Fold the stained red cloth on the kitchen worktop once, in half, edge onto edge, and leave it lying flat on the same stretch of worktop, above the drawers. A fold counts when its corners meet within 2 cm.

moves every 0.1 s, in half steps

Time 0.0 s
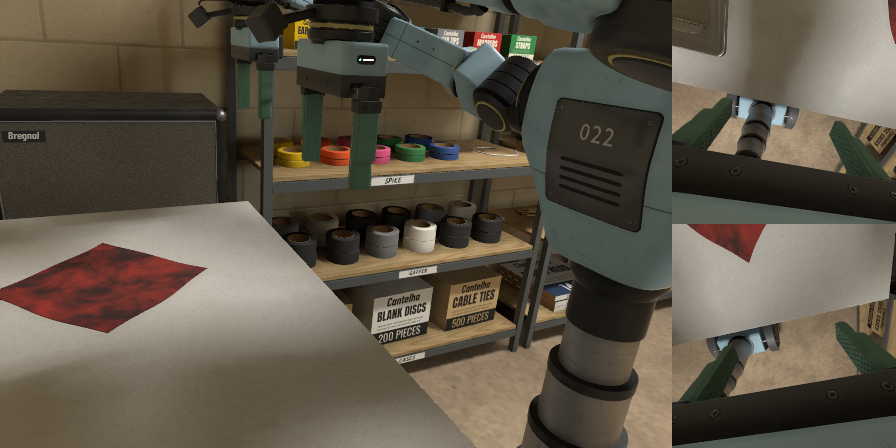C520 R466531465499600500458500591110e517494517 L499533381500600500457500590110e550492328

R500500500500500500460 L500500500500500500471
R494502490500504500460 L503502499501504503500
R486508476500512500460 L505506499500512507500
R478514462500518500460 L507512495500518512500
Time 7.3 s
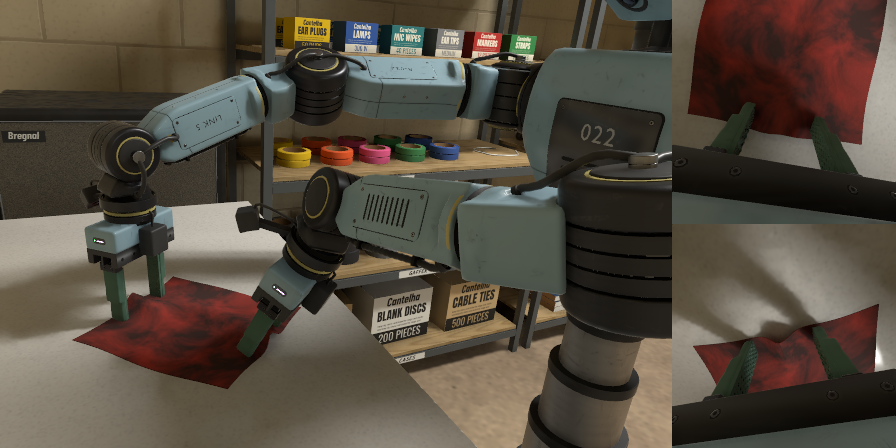C520 R435591406501600499536501593062e491518452 L479591390456588516535500594064e547527324

R500510504501500498490 L500506500500500500490
R501510503503500499490 L498506499503500499490
R502510501502500501490 L498506499502500501490
R501508503502500501490 L500504500500500500490
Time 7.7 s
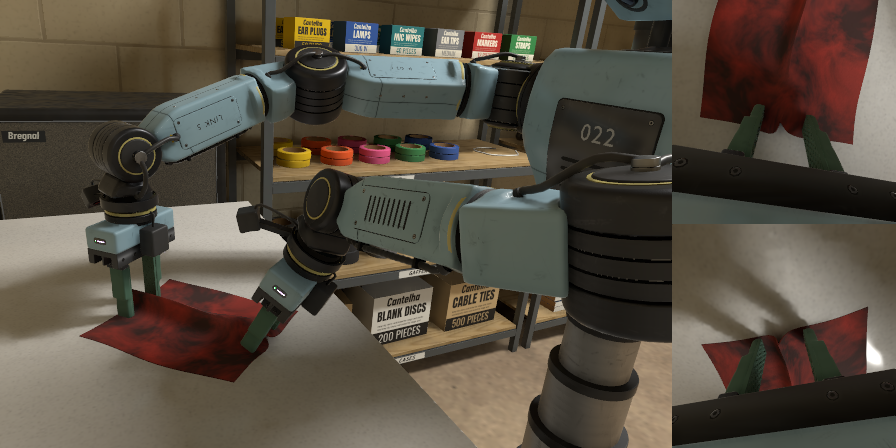C520 R435591406501600499536501593042e491517453 L479591390455588517535500594044e548527323

R500508504502500501490 L502504501500500500490
R501508503502500501490 L500504500500500500490
R501506503502500501490 L501502498500500500490
R499506502500500500490 L500502500500500500490
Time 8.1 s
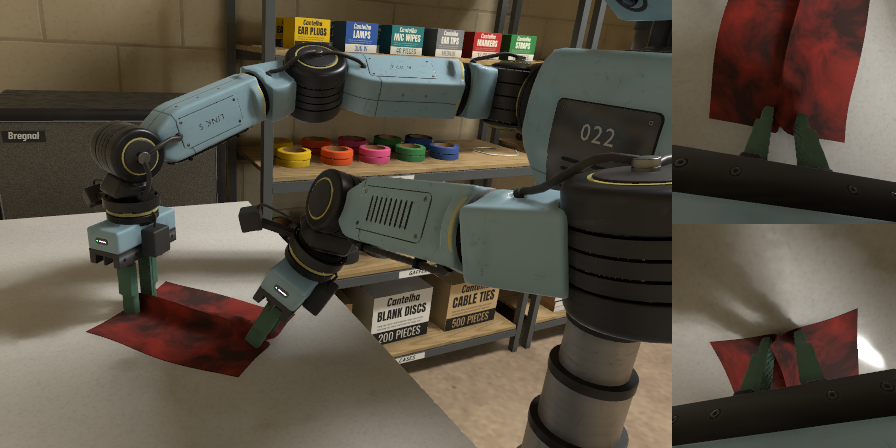C520 R436591407500600500536500593023e491517453 L479591390455587517535500594024e548527323

R499506502501500498490 L498502499500500500490
R501506503501500498490 L498502499500500500491
R502506501502500501493 L499502497500500500493
R501506503502500501495 L500502500500500500495
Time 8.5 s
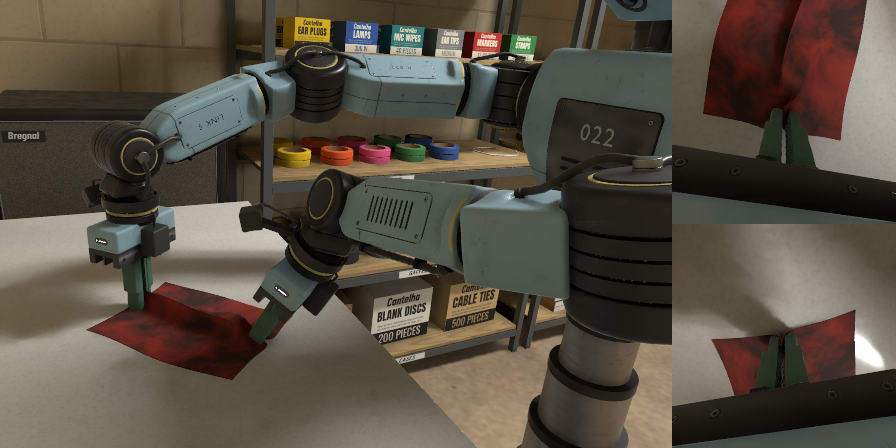C520 R436591407500600500536500593005e491517453 L479590390454587517536500593006e548527323

hold
hold
R499490502 L501490498
R497470501 L502470497
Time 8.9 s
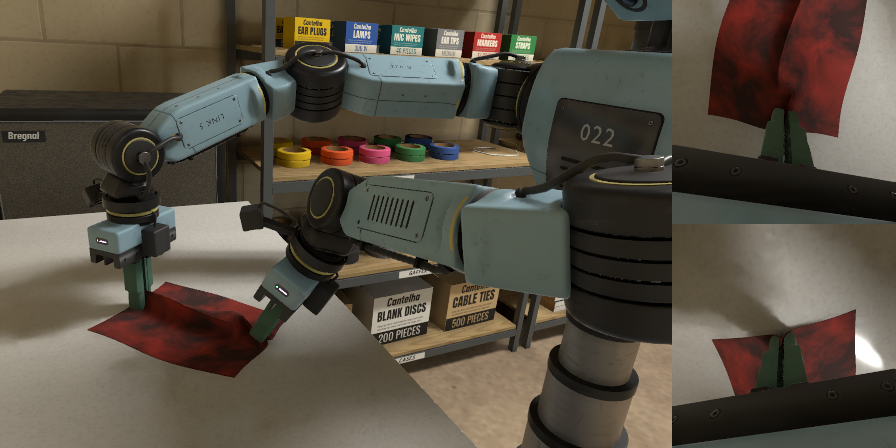C520 R436591407500600500535500594003e491516453 L479589390454587517536500593003e548527322

R495446497 L501448494
R497432494 L500432493
R496424491 L496424491
R495424488 L494426490
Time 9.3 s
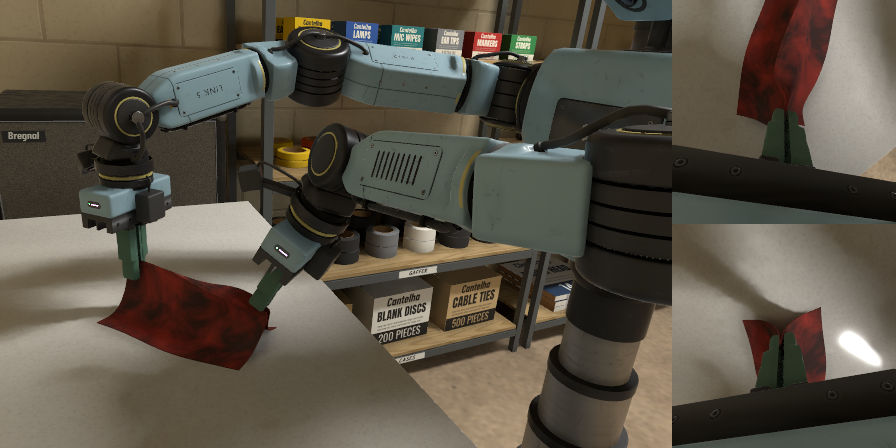C520 R435577406500600500536500593003e491510453 L479576389454587517535500594003e548519320

R497438494 L497438494
R501456503 L502454501
R507480520 L508478518
R512502535 L512502535
